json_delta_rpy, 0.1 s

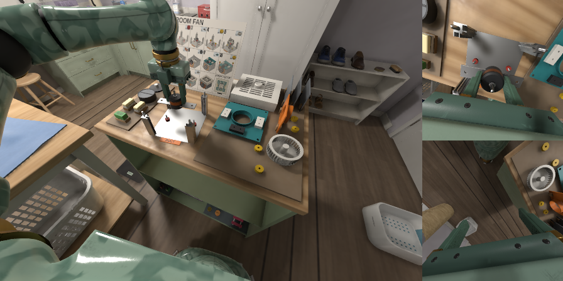R 419 -359 1113, 0 0 -100, 50 87 0, 110. L 563 240 977, 0 1 -100, -1 -100 -1, 45. Base. Head 14 51. Camera 185 19 1264, 61 16 -78, 25 -97 0

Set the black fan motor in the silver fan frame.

{"left": {"position": {"x": 0.2, "y": 0.6, "z": -9.6}, "grip": 0.35}}
